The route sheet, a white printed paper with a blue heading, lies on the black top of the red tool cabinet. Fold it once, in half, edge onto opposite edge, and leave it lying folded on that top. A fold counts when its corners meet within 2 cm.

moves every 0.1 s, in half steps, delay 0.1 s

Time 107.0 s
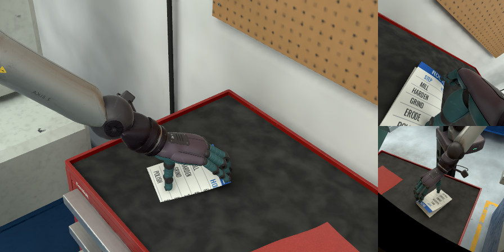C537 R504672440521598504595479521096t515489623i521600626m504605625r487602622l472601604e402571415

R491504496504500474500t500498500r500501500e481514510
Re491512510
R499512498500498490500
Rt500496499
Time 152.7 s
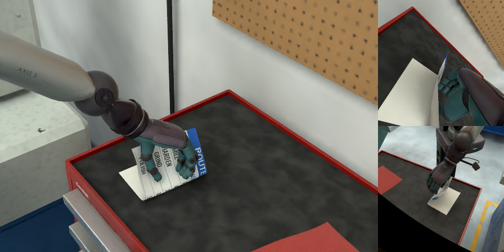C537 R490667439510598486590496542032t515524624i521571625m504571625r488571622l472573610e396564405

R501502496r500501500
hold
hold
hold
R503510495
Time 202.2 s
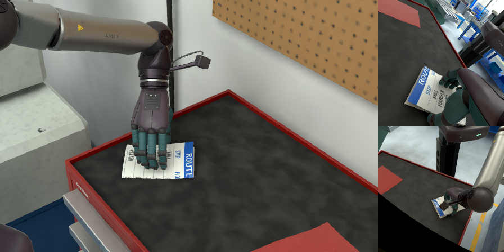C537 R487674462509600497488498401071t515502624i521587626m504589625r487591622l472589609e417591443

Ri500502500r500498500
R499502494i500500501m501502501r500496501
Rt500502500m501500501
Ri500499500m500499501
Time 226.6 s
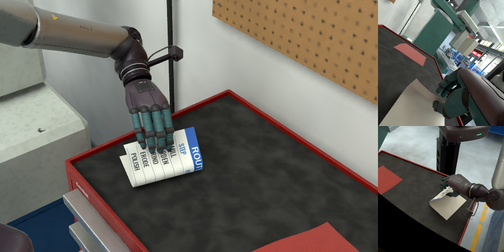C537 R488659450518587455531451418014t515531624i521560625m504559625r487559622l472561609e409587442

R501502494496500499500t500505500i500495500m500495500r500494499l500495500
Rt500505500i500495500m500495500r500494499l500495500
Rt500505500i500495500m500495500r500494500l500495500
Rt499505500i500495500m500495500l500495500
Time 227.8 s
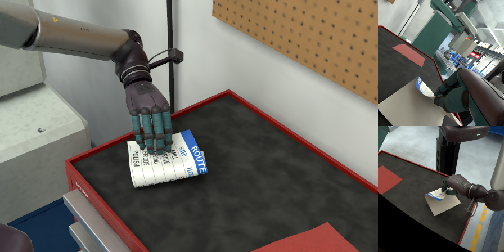C537 R488660449519586453531449420000t515539625i522550625m504549626r487547622l473549609e409588442

hold
hold
R500490498512500503500
R502480499525500508500
R507470498536500511500
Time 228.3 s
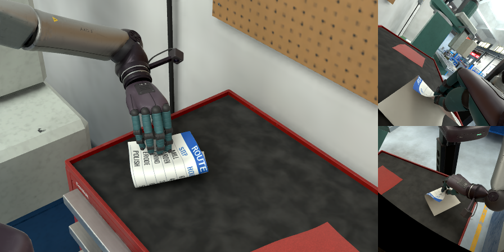C537 R488660449519587454531450419000t515539625i522550625m504549627r487547622l473549609e409588442

R511468496538500513500
R517470496539500516500
R522474493541500516500
R525480492543500517500
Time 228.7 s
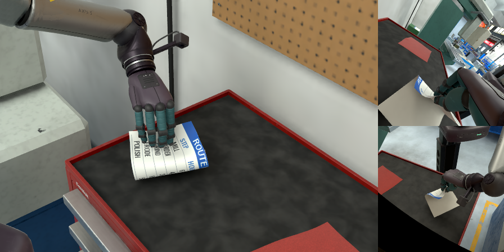C537 R489655450512596474534471410000t515540625i522550626m504549627r487547622l473549609e410574437

R527484490543500517500
R529490489543500517500
R529496489543500517500
R530500487543500517500
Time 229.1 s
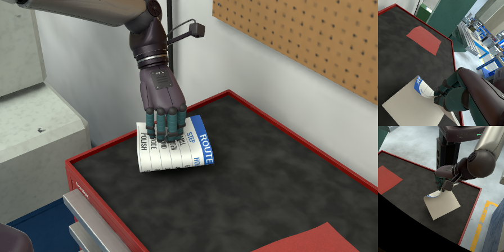C537 R493653450502600499535499406000t515540625i522550626m504549627r487547622l473549609e415561431

R528504484543500517500
R525508483543500517500
R523510483541500516500
R515506487530500511500
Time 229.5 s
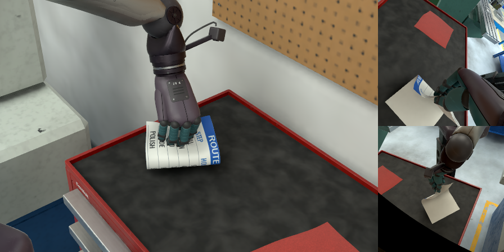C537 R498653449492597525534526410000t515540625i522550626m504549627r487547622l473549609e422552423

R508502492
hold
hold
hold
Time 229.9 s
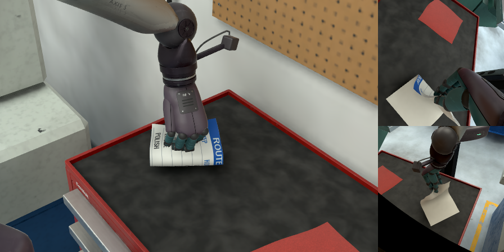C537 R499654448487592537532539414000t515540625i522550626m504549627r487547622l473549609e427548419

hold
hold
R499498498
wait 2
R500508498514500501500
R502516500526500502500
R504524499536500503500
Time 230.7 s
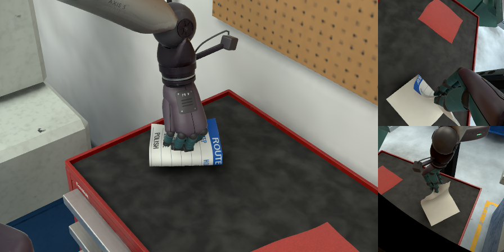C537 R499654448487591538532541415000t515540625i522550626m504549627r487547622l473549609e427547418

R505526495540500503500
R505526487540500503500
R505526479540500503500
R503524472538500503500
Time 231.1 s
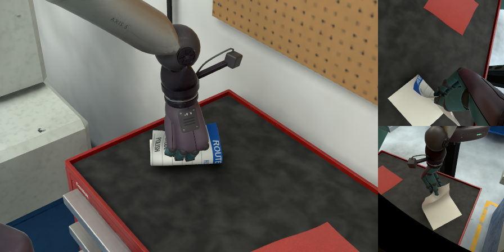C537 R500658449486582556532557424000t515540625i522550626m504549627r487547622l473549609e434543412

R504524468536500503500
R502522466533502502500
R503520464527502500500
R501520461516500500500
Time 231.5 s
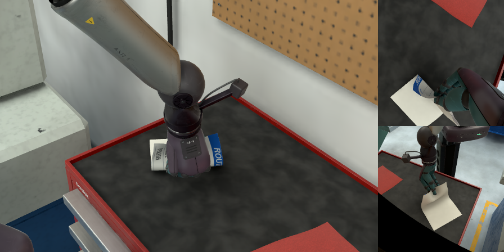C537 R500663445484565574530575441000t515540625i522550626m504549627r487547622l473549609e445540402

R502522459
R501522461
R501520463
R502518466
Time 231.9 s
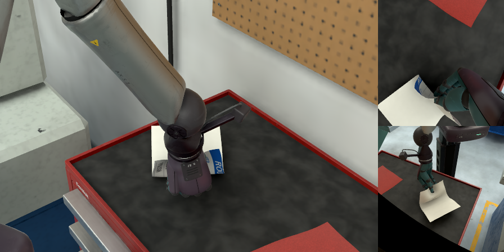C537 R501666438484560579530579446000t515540625i522550626m504549627r487547622l473549609e453539396

R502518467
R501512478
hold
hold
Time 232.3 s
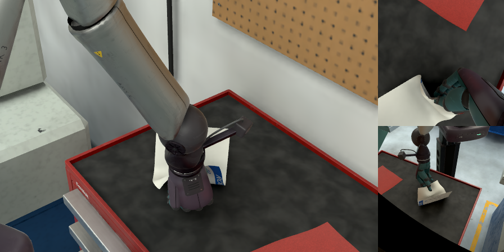C537 R501669433484560579530579446000t515540625i522550626m504549627r487547622l473549609e457540394

R499500498
hold
hold
hold
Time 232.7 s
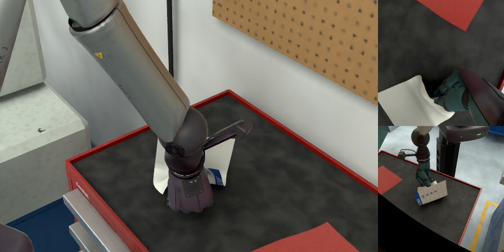C537 R501669433484560579530579446000t515540625i522550626m504549627r487547622l473549609e457540394

R499502496492502500500
R500506492484502500500
R500506492478502499500
R499504494476500498500
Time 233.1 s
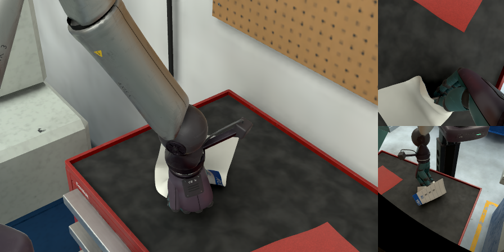C537 R501670432485563576530577443000t515540625i522550626m504549627r487547622l473549609e455540396

R499500494480500497500t501511496i498495498m500497497r500502500l500503500
R501498496484500498500t500504498i499500499m500502498r500506500l500505500
R501496494488500499500t500495499i499512501m500512500r500512500l499511500
R499496494t501498499i499505500m500506499r500507500l500506500
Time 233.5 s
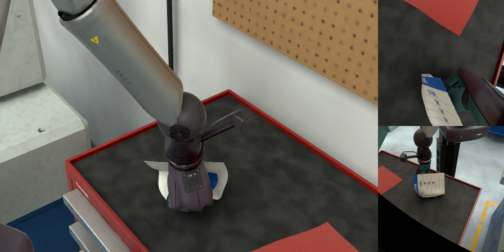C537 R501671431486572568531569434000t514540625i522551626m504551626r487550622l473551609e449542403

R500496484t501490500i499510499m500511499r500510500l500507500
R500496473498500500500t500494500i500504499m500504499r500505500l500506500
R503496460t500493500i500506500m500506500r500507500l500507500
R503494453t500495500i500505500m500504500r500506500l500508500
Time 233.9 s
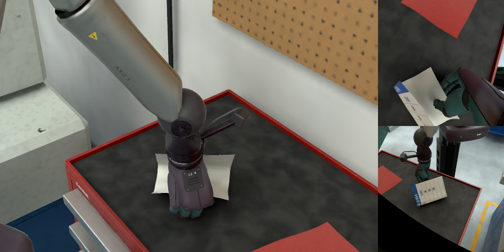C537 R502670429486574566531566432014t515532624i521561625m504562625r487561622l472561609e447542404

R502492447t500496500m500504500
R502488447t500495500i500505500m500505500r500505500l500506500
R503482453
R503480464
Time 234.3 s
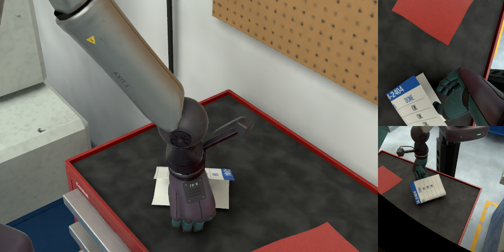C537 R502669421486574565531566432025t515527624i521567625m504567625r487568622l472569609e449540400

R501484478
hold
hold
R499498498
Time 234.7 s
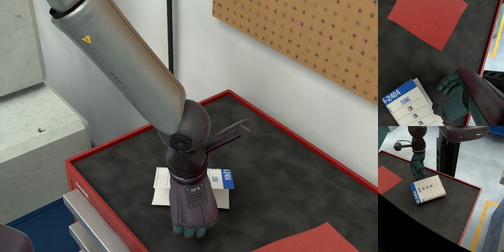C537 R503666416486574565531566432029t515525624i521569625m504569625r487570622l472571609e448538397

hold
R499498498500502502500t500499500i500501500l500501500
R498492493499508512500
R496484491499516520500
R496480493498522518500
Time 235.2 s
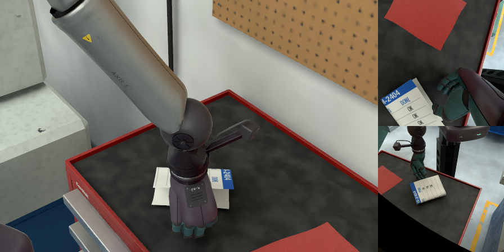C537 R502666416485574566527567431030t515524624i521570625m504569625r487570622l472572609e448538397

R494482499496526509500
R493484502493526502500
R492484506492528498500
R490484514488532497500
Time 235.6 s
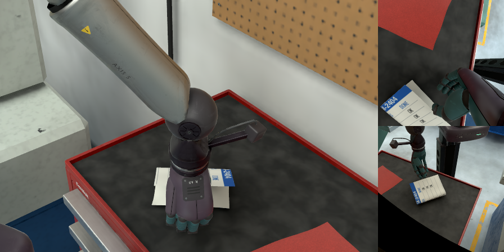C537 R502663416490575565512566426031t515524624i521570625m504569625r487570622l472572609e445537399

R491488522484536498500
R493496529484532500500
R496508534487524501500
R499518531492514500500
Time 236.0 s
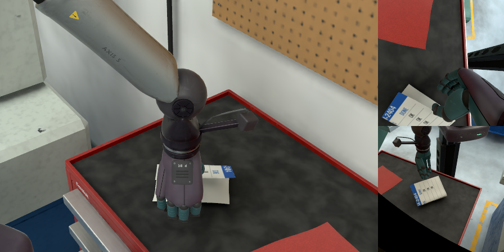C537 R501661419502580560499560420031t515524624i521570625m504569625r487570622l472572609e438539405

R500526527494506501500
R501528523
R501528523
R501528523
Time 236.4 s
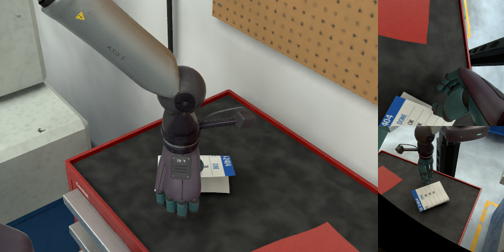C537 R501665424505583556493556418031t515524624i521570625m504569625r487570622l472572609e437543411

R501526523
R501522521498500500500
R501516521494500499500
R500512516488500499500
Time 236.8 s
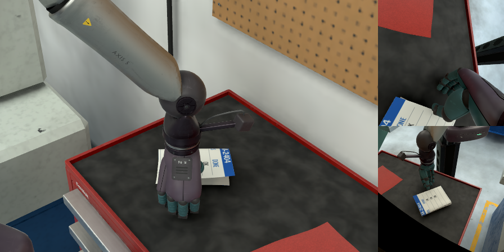C537 R502670428505583555493556417031t515524624i521570625m504569625r487570622l472572609e438547415

R501506513481500502500
R500504508477500501500
R501502506475500502500
R501502506475500502500
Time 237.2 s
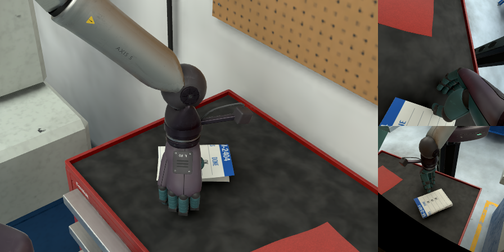C537 R502672431505589546493546411031t515524624i521570625m504569625r487570622l472572609e436552421

R501504506473500502500
R501504506471500501500
R499504506469500501500
R499504506468500503500
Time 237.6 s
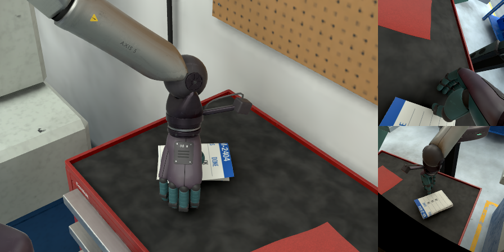C537 R502673431504594533493533406030t515524624i521569625m504569625r487570622l472572609e432558427

R501506504468500503500
R501506504470500503500
R501506504473500502500
R500504502481500502500i501502501m500501500
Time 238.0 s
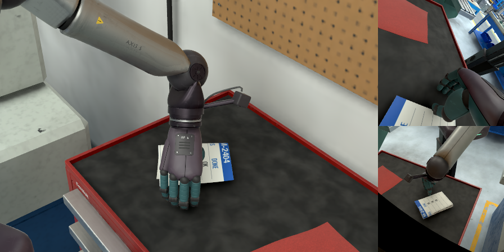C537 R502674432502599512492512401030t515524624i521569625m504569625r487570622l472572609e431567433

R500502500490500500500
hold
hold
hold
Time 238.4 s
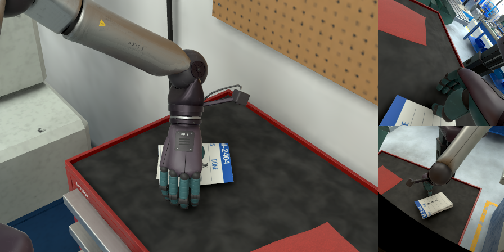C537 R502674432503600505492505400031t515524624i521569626m504570625r487570622l472572609e430571435

R500496492506500501500i500502500
R499492485510500500500
R499484477523500499500i500502500
R500478475533498498500i499500500
R498474473542498498500i500499500
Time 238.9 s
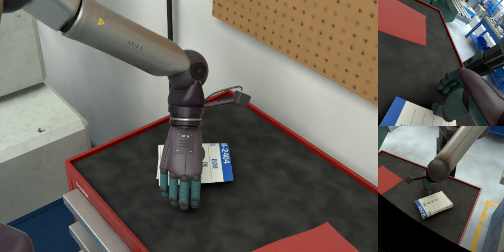C537 R502673431502599510492511401032t515524624i521571626m504570625r487570622l472572609e430568433

R498472475546500497500i500499500
R499468479546500497500
R498464483544500496500
R498462489540500497500
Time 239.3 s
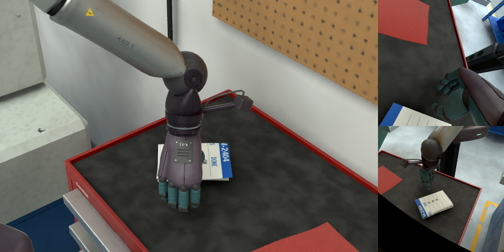C537 R502668428504593536493536407031t515524624i521570626m504570625r487570622l472572609e432553423

R500460498533500498500
R500462508523500499500
R500464516
R500476516
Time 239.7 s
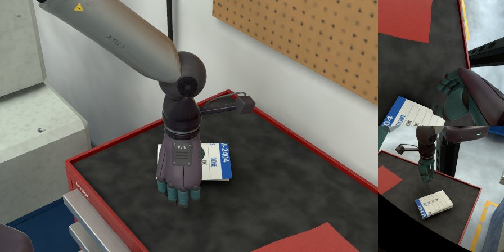C537 R502661428505584554494555416031t515524624i521570626m504570625r487570622l472572609e434543412

hold
hold
hold
R500494510490498500500i500499500r500498500l500498500
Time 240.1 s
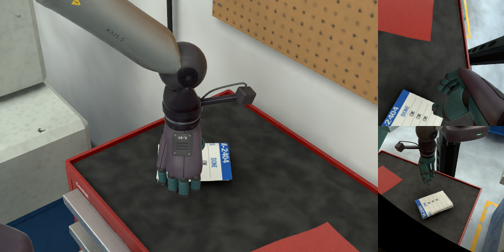C537 R502659430505583556494556417031t515524624i521570626m504570625r487570622l472572609e432542411

R500492525482496500500t500501500i500498500
R499492539473492500500t500502500i500497500m500497500l500498500
R500494543471492501500t500501500i500499500m500499500
R499496545473494502500t500502500i500499500m500498500
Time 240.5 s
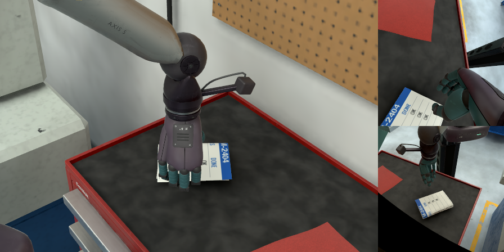C537 R502658433504587548496549413029t515525624i521568626m504570625r487568622l472571609e430545415

R501500548473498500500t500501500i500499500m500501500
R501504548475500500500t500499500m501500500
R501508549473500500500t500501500m500499500
R501510548473500500500
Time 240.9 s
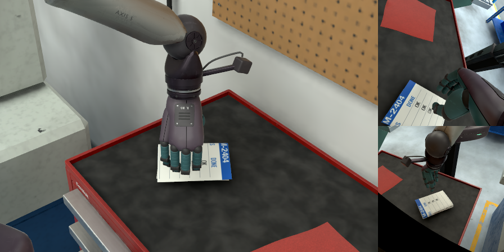C537 R502658441503594533498533406027t515526624i521567626m504569625r487568622l472570609e428553424

R499512545471500501500t500501500
R500514543469500501500i500501500
R500514543467500500500
R501516537469500501500
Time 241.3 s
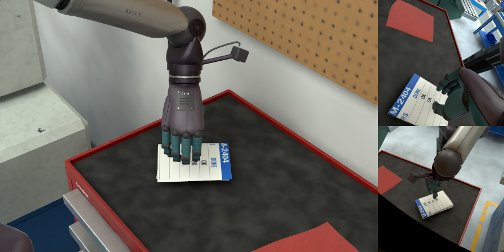C537 R502660449502599516498516401026t515527624i521567626m504567625r487568622l472570609e429564432

R501516531471500501500
R500518527471500501500
R500518525473500500500
R499524520475500500500
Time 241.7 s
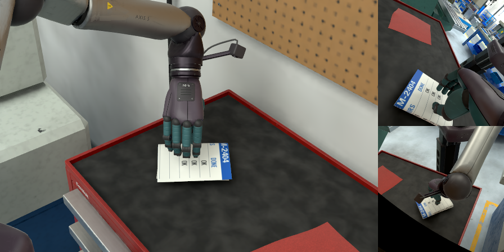C537 R502663454502600497498497400026t515527624i521568626m504567625r487568622l472570609e432577437

R500530516482500500500
R500534508
R500534502
R499530498506500499500
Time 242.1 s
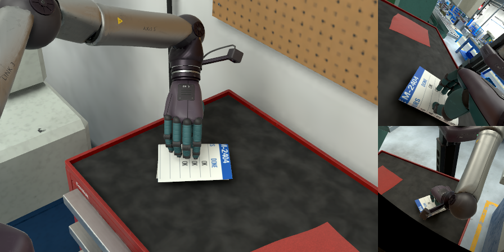C537 R502668457502599485497485401026t515527624i521568626m504567625r487568622l472570609e436588440

R499528496515500499500
R499522496527500500500
R499516494533500500500
R499508494527500500500t500499501
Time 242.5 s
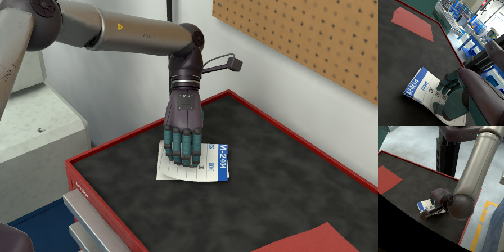C537 R502673458502600492497492400026t515527624i521568626m504567625r487568622l472570609e435587440

hold
R499500498
hold
Rt500499500
